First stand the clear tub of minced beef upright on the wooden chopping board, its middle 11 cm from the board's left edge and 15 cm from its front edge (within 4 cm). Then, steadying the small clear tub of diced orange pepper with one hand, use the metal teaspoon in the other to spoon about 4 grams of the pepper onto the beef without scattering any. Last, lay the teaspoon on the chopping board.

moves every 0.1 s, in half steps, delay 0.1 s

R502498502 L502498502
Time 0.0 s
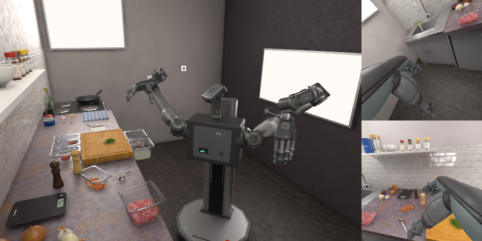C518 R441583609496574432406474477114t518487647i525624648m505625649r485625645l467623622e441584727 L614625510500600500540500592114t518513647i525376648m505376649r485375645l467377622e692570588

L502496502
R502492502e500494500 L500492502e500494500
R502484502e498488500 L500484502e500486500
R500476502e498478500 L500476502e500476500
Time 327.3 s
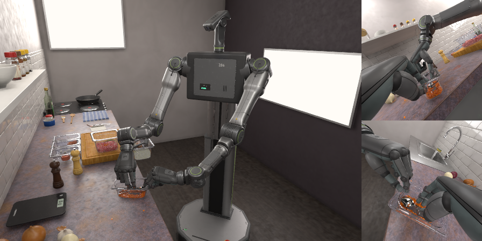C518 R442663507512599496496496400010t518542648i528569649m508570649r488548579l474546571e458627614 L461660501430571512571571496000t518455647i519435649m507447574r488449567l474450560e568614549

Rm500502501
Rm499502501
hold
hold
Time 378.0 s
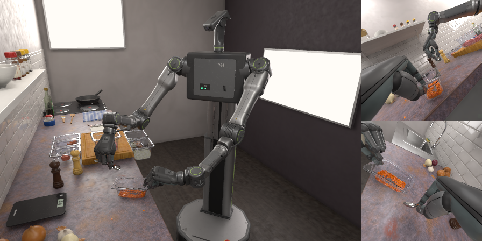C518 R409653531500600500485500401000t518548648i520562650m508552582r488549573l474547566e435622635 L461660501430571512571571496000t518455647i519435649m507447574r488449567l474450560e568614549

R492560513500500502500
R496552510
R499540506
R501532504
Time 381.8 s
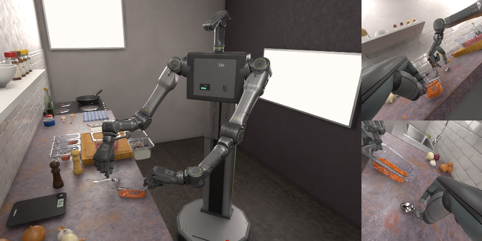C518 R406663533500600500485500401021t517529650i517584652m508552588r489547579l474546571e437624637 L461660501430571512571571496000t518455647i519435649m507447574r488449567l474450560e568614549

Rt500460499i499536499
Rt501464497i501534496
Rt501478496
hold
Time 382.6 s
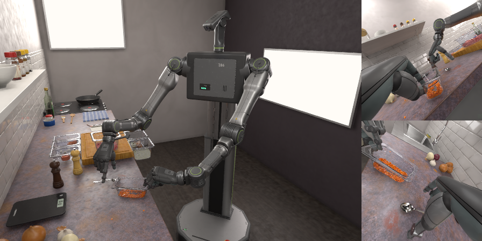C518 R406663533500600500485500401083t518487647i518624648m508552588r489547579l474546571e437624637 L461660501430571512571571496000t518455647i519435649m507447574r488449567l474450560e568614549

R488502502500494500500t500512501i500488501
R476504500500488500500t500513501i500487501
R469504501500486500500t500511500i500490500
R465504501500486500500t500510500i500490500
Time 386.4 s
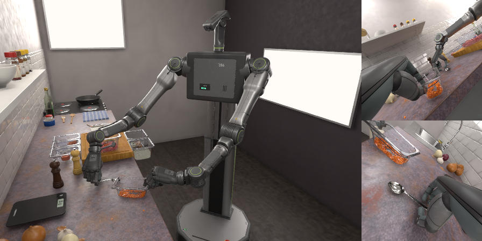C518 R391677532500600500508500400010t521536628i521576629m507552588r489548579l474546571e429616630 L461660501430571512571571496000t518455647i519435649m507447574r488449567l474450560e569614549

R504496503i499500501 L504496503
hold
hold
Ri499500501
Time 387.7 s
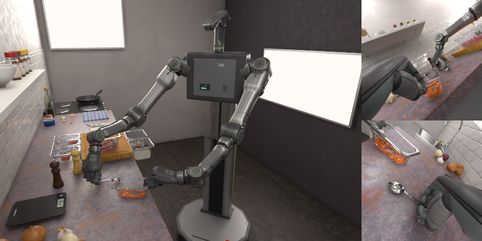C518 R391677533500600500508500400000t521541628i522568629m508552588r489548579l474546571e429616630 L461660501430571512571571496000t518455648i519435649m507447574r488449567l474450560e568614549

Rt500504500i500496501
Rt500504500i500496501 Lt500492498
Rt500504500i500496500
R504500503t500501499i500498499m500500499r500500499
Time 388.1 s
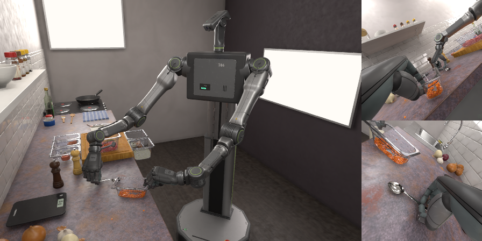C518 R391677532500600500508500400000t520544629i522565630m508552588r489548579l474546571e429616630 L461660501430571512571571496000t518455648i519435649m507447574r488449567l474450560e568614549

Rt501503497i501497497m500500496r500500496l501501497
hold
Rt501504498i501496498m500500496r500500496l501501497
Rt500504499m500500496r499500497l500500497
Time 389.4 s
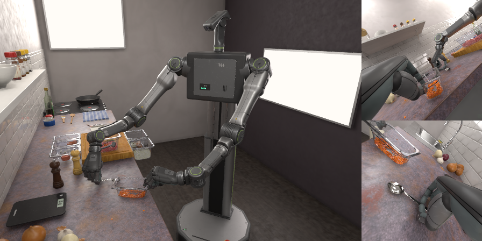C518 R391677533500600500508500400000t521544628i522564629m508553577r488550568l474549562e429616630 L461660501430571512571571496000t518455648i519435649m507447574r488449567l474450560e568614549

R502476500
R502474500
R504474501
R504474503
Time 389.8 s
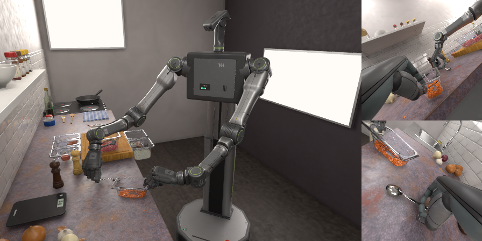C518 R391674532500600500508500400000t520544628i522563629m508553577r488550568l474549562e428616631 L461660501430571512571571496000t518455648i519435649m507447574r488449567l474450560e569614549

R502472502
R502468502
R502468500
R504472501
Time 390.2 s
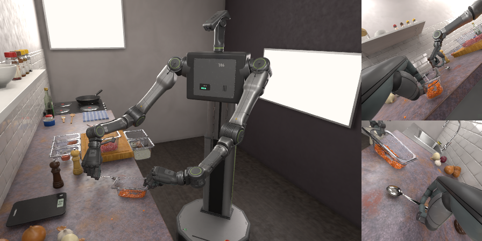C518 R391669533500600500508500400000t520545628i522563629m508553577r488550568l474549562e427615632 L461660501430571512571571496000t518455648i519435649m507447574r488449567l474450560e569614549

hold
Rt501504498
hold
hold
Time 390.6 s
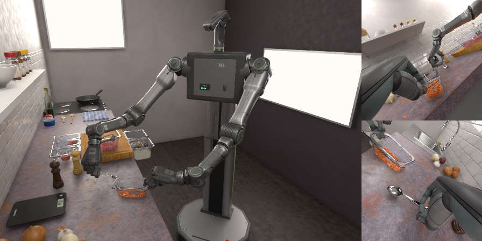C518 R391668533500600500508500400000t521545628i522563629m508553577r488550568l474549562e427615632 L461660501430571512571571496000t518455648i519435649m507447574r488449567l474450560e569614549

R517488505500500502500
R533476511501502506500
R560458517500502510500
R582442519503504517500
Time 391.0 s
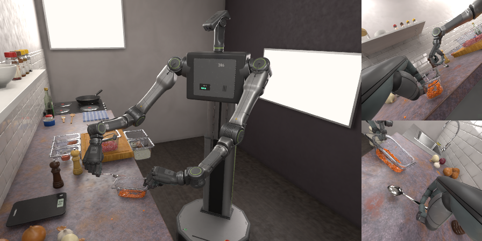C518 R395665534497600500507501400000t521545628i522563629m508553577r488550568l474549562e428617635 L461660501430571512571571496000t518455648i519435649m507447574r488449567l474450560e569614549

R599422511504506527500
R605408500507508535500
R597400485508510542500
R584400468507512544500
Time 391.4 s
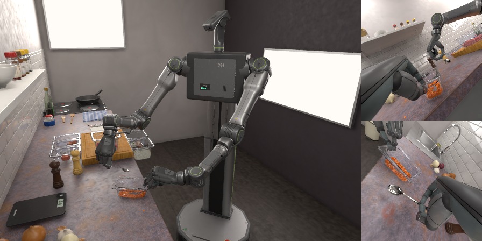C518 R410652535480598503503503400000t521545628i522563629m508553577r488550568l474549562e438625636 L461660501430571512571571496000t518455648i519435649m507447574r488449567l474450560e569613549

R566406452509514548500
R550414437509514548500
R536424423508512550500
R524436409509512548500
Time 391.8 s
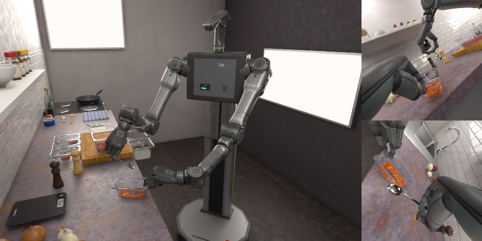C518 R417638526456589508494506400000t521545628i522563629m508553577r488550568l474549562e455628619 L461660501430571512571571496000t518455648i519435649m507447574r488449567l474450560e568613549

R509460400509510546500
R498480396508508540500
R493500414507506531500
R492508434503504521500
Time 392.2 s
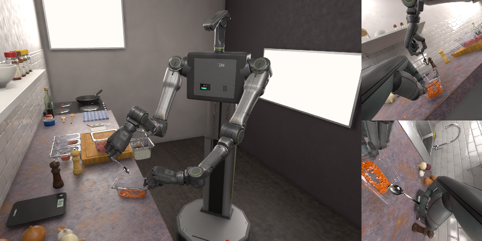C518 R417633510438577515487509401000t521545628i522563629m508553577r488550568l474549562e467624602 L461660501430571512571571496000t518455648i519435649m507447574r488449567l474450560e568614549

R496508463
R497504483499500506500
hold
R502498500500498502500
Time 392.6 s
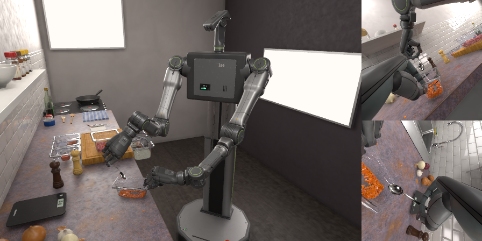C518 R416634506435574516485508401000t521545628i522563629m508553577r488550568l474549562e469622599 L461660501430571512571571496000t518455648i519435649m507447574r488449567l474450560e568614549

hold
Lt502492498
hold
R502508500502500502500
R502522500504502503500
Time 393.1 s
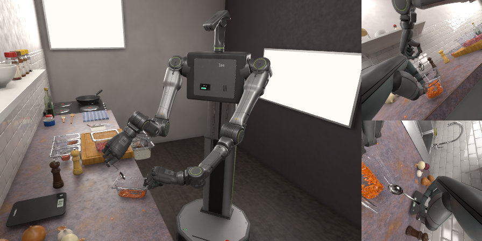C518 R416634506434574516486508401000t521545628i522563629m508553577r488550568l474549562e469622599 L461660501430571512571571496000t518455648i519435649m507447574r488449567l474450560e568614549

R500542502505502505500
R500554502507502507500
R500562502507502509500t501504498i500498500
R500562500507502509500
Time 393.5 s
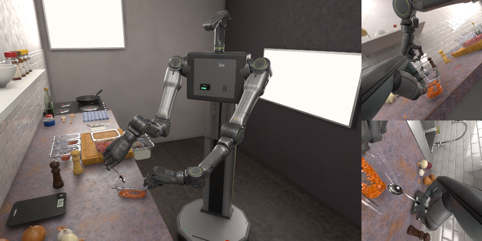C518 R415641506433572519485511402000t521545628i522563629m508553577r488550568l474549562e472623599 L461660501430571512571571496000t518455648i519435649m507447574r488449567l474450560e568614549

R504556501
R510546500
R514536500500500498500
R518530501499500494500
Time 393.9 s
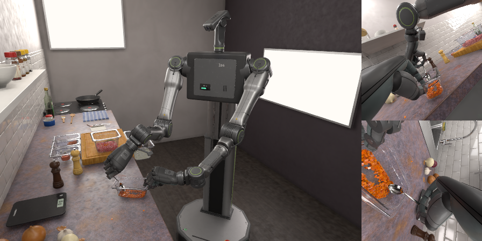C518 R415650505431569521483513402000t521545628i522563630m508553577r488550568l474549562e475625600 L461660501430571512571571496000t518455648i519435649m507447574r488449567l474450560e568614549

R516528500500500488500
R518526501497500477500
R516524502496500471500
R516522502495500465500
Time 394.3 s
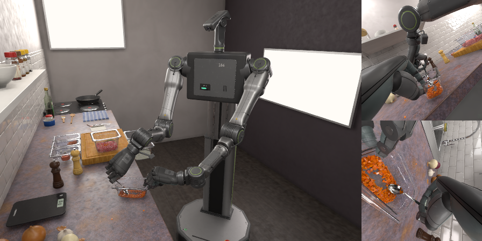C518 R418655505436574521484514402000t521545628i522563630m508553577r488550568l474549562e474624600 L461660501430571512571571496000t518455648i519435649m507447574r488449567l474450560e568614549

R520518503497500467500
R528512502498500475500
R534508503498500484500
R536504502
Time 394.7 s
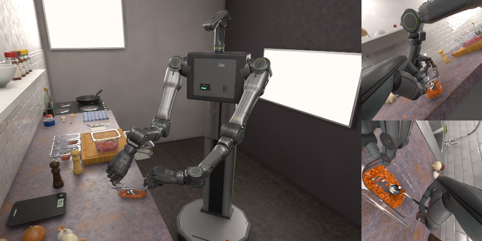C518 R422659505449584520487515402000t521545628i522563630m508553577r488550568l474549562e471624601 L461660501430571512571571496000t518455648i519435649m507447574r488449567l474450560e568614549

R534502503499500494500
R530500503
R528498504
R528498502
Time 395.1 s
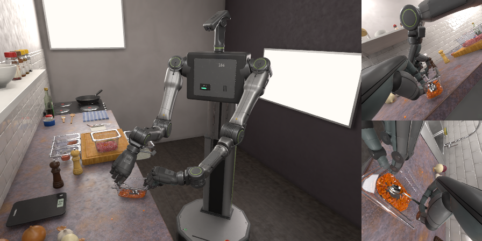C518 R427660506452586519487515402000t521545628i522563630m508553577r488550568l474549562e474625601 L461660501430571512571571496000t518455648i519435649m507447574r488449567l474450560e568614549

R522496503500500498500
R512496502499500496500
R500496502500500488500
R490496502499500482500
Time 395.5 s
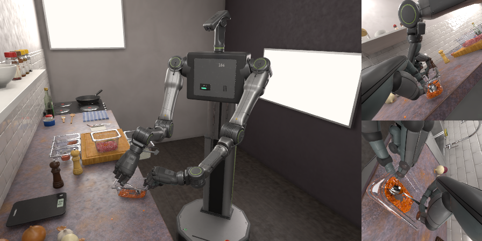C518 R430660506454587519487515402000t521545628i522563630m508553577r488550568l474549562e475625602 L461660501430571512571571496000t518455648i519435649m507447574r488449567l474450560e568614549

R483496503498500473500
R481496505497500469500
R481498505495500467500
R483498503495500465500
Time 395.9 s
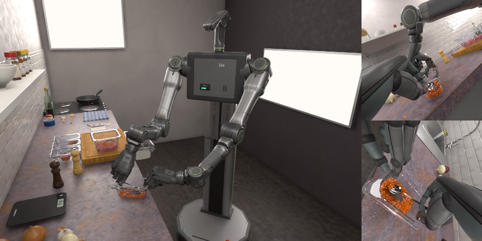C518 R428660506466592518490516402000t521545628i522563630m508553577r488550568l474549562e465623602 L461660501430571512571571496000t518455648i519435649m507447574r488449567l474450560e568614549

R483498503496500463500
R483496503496500461500
R481496505496500459500
R481496505495500457500
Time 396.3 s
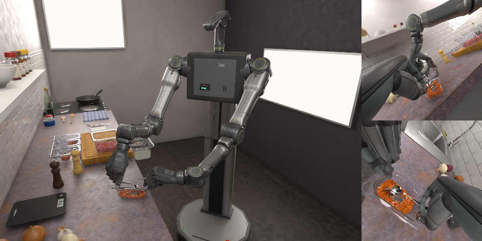C518 R426660506485598517493516402000t521545628i522563630m508553577r488550568l474549562e455619603 L461660501430571512571571496000t518455648i519435649m507447574r488449567l474450560e568614549

R481496505495500455500
R481494505495500455500
R481492505495500453500
R483488503493502452500
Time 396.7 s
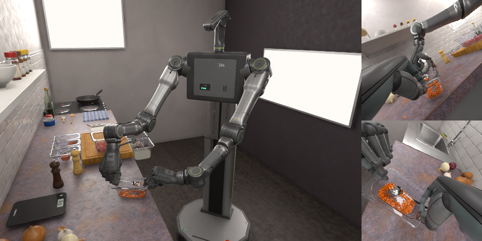C518 R424660507513598515498515401000t521545628i522563630m508553577r488550568l474549562e444613604 L461660501430571512571571496000t518455648i519435649m507447574r488449567l474450560e569614549

R485486504495502457500
R487488504496502463500
R491490503496500473500
R496492501497500483500
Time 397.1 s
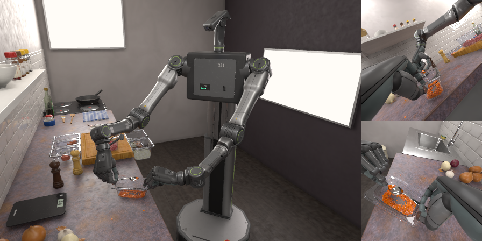C518 R422659507533594513500513401000t521546628i522563630m508553577r488550568l474549562e437607603 L461660501430571512571571496000t518455648i519435649m507447574r488449567l474450560e569614549

hold
hold
hold
hold
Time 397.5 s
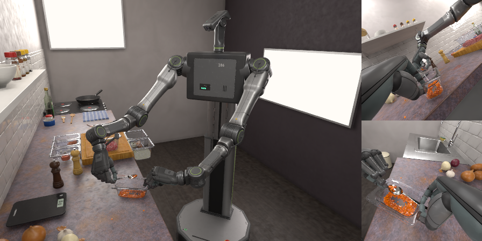C518 R422658507537592512501512401000t521546628i522563630m508553577r488550568l474549562e436606603 L461660501430571512571571496000t518455648i519435649m507447574r488449567l474450560e569614549

hold
hold
hold
R498486512
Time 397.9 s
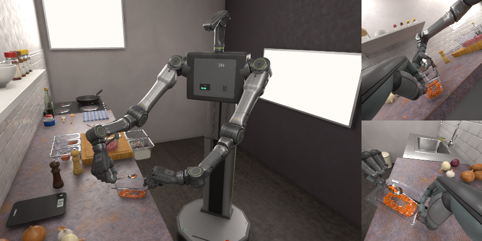C518 R422658507537592511501512401000t521546628i522563630m508553577r488550568l474549562e436606603 L461660501430571512571571496000t518455648i519435649m507447574r488449567l474450560e569614549

R492474523
R479456543498498500500
R468446560496498499500i500497498
R458442574496496499500
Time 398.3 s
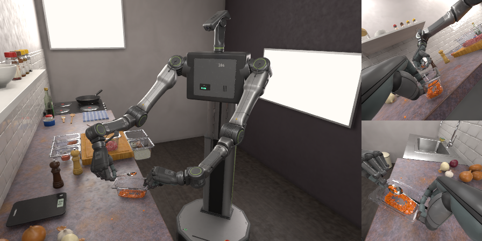C518 R420654511537592511501512401000t521546628i522563630m508553577r488550568l474549562e432607608 L461660501430571512571571496000t518455648i519435649m507447574r488449567l474450560e569614549

R455442580496496499500
R452446586496496499500
R450450587496496499500
R447454591496496499500
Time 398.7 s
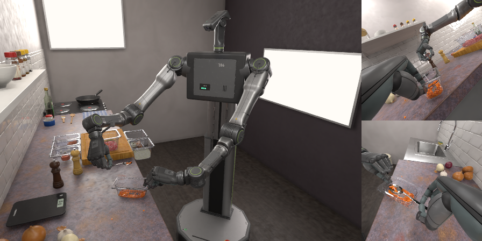C518 R412645523536593509503509400000t521545628i522563630m508553577r488550568l474549562e424607621 L461660501430571512571571496000t518455648i519435649m507447574r488449567l474450560e569614549

R447458591496496497500
R447460593496496497500
R447462593496496497500
R447466595496496499500
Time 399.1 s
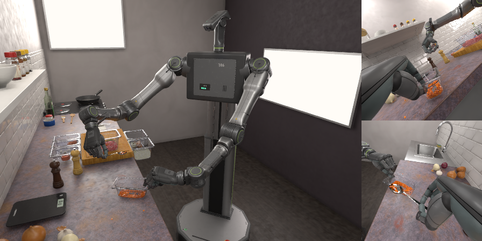C518 R402639538537593507505506400000t521545628i522563630m508553577r488550568l474549562e415603635 L461660501430571512571571496000t518455648i519435649m507447574r488449567l474450560e569614549

R447468595496496499500
R447470595496496499500
R447472595496496499500
R447472595496496499500
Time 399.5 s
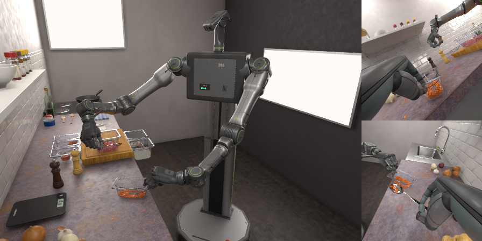C518 R393634553536593506507503400000t521545628i522563630m508553577r488550568l474549562e408598650 L461660501430571512571571496000t518455648i519435649m507447574r488449567l474450560e569614549

R445474595496496499500
R445476597496496499500
R445480597496498499500
R445482597494498499500
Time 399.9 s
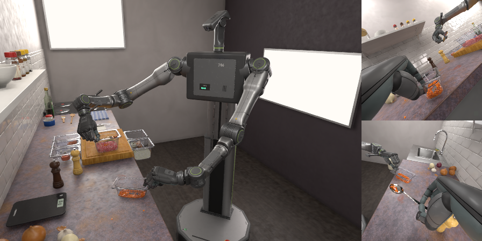C518 R384630568536593504509501400000t521545628i522563630m508553577r488550568l474549562e403590664 L461660501430571512571571496000t518455648i519435649m507447574r488449567l474450560e569614549

R445484597494496499500
R447488597
R445490597496496499500
R445494597496496499500
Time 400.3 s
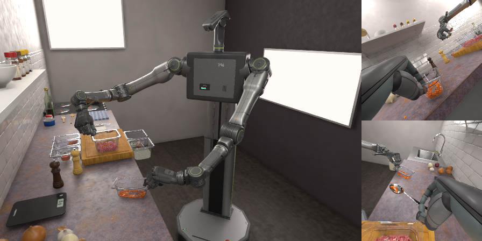C518 R374628583537593502511498401000t521545628i522563630m508553577r488550568l474549562e400582675 L461660501430571512571571496000t518455648i519435649m507447574r488449567l474450560e569614549

R445498597496496499500
R449504591496496499500
R455508582496496499500
R465514569
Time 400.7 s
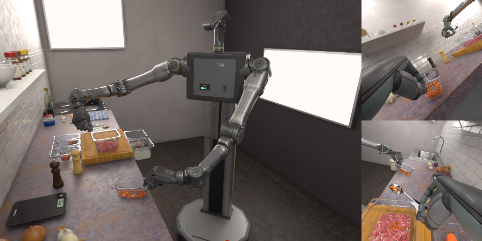C518 R365628598537593500513495401000t521545628i522563630m508553577r488550568l474549562e399577681 L461660501430571512571571496000t518455648i519435649m507447574r488449567l474450560e569613548

R471516558498498500500 Lt501491497
R477518545498498500500
R482516536
R490510523
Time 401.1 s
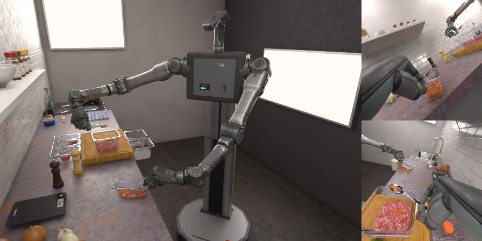C518 R359631607538593499514493401000t521545628i522563630m508553577r488550568l474549562e399576682 L461660501430571512571571496000t518455648i519435649m507447574r488449567l474450560e569613548

R498504512
hold
hold
hold
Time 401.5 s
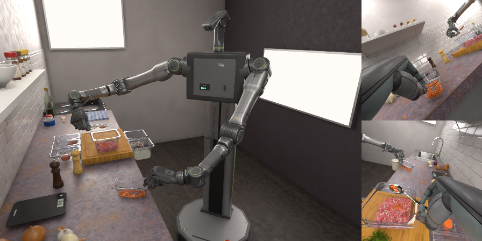C518 R358633609538593499515493401000t521545628i522563630m508553577r488550568l474549562e399576682 L461660501430571512571571496000t518455648i519435649m507447574r488449567l474450560e569613548

R504492501502500510500
R504488503505500521500
R504480503507500533500
R504476503508500542500
R506474501509500546500
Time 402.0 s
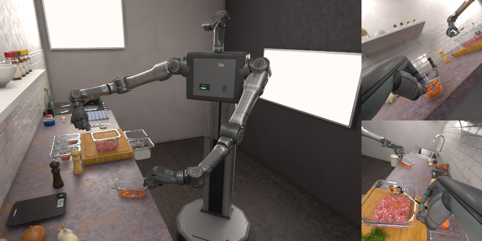C518 R357632609526596502515498401000t521545628i522563630m508553577r488550568l474549562e399572689 L461660501430571512571571496000t518455648i519435649m507447574r488449567l474450560e569613548

R508476501511502546500
R510478500511502546500
R512478500511504548500
R514480500511504548500
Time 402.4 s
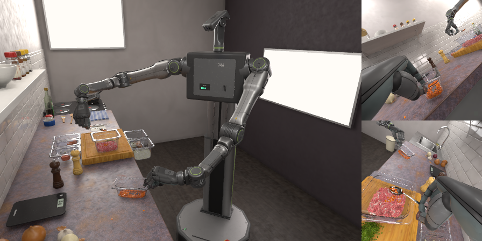C518 R357629609501600508514508401000t521545628i522564630m508553577r488550568l474549562e399563698 L461660501430571512571571496000t518455648i519435649m507447574r488449567l474450560e569613548

R518482503511506548500
R520484501513506547500
R522486501513508547500
R524486502511508546500
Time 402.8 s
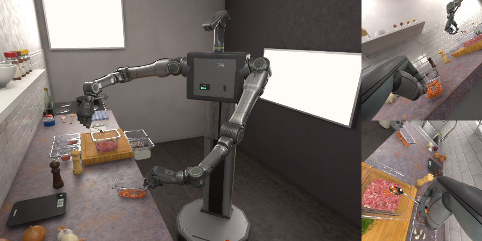C518 R358626610474595516507518402000t521545628i522564630m508553577r488550568l474549562e400557704 L461660501430571512571571496000t518455648i519435649m507447574r488449567l474450560e569613548

R526488502511510546500
R528490502511510546500
R530492503511512546500i501496497
R530494501511514546500
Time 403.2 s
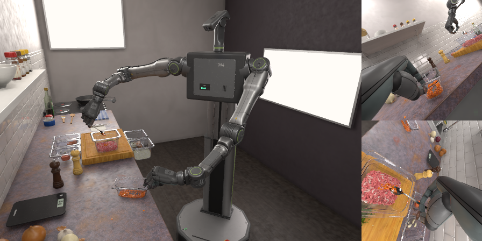C518 R360625610452585523496525403000t521545628i522564630m508553577r488550568l474549562e402561705 L461660501430571512571571496000t518455648i519435649m507447574r488449567l474450560e568613548

R532494501509516546500
R534496501509518546500
R536496504509518548500
R538498504509520548500
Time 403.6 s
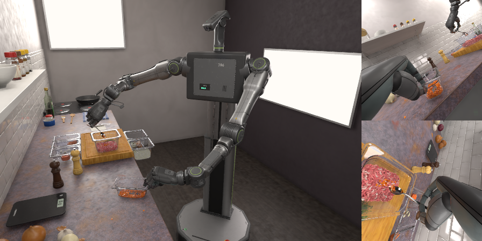C518 R364623611435569532482526405000t521546628i522564630m508553577r488550568l474549562e407581702 L461660501430571512571571496000t518455648i519435649m507447574r488449567l474450560e568613548

R540500504507520546500
R540502504507522546500
R542502504507520546500
R544504501511518546500
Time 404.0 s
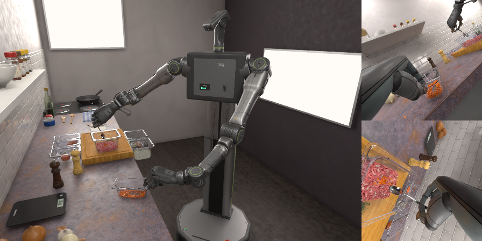C518 R369623611424550541465521409000t521546628i522564630m508553577r488550568l474549562e422608694 L461660501430571512571571496000t518455648i519435649m507447574r488449567l474450560e568613548

R545502495513514547500
R548502489519508547500t500503499
R549502483523502548500
R549504481525496546500
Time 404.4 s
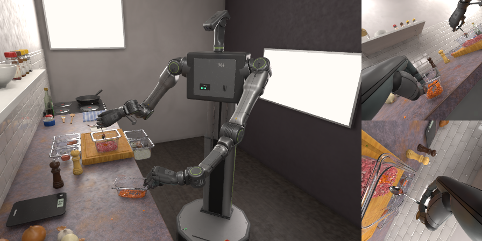C518 R375622611417528549454516413000t521546628i522564630m508553577r488550568l474549562e445629685 L461660501430571512571571496000t518455648i519435649m507447574r488449567l474450560e568613548

R548506479525494544500
R541508482524494538500
R535508485522496530500
R522506489515496519500
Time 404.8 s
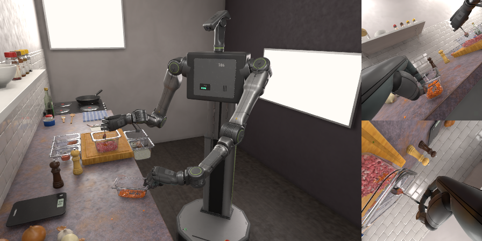C518 R383621608413499549452516414000t521546628i522564630m508553577r488550568l474549562e465639680 L461660501430571512571571496000t518455648i519435649m507447574r488449567l474450560e568613548

R513504494
R506502499503498505500
R504500501
hold
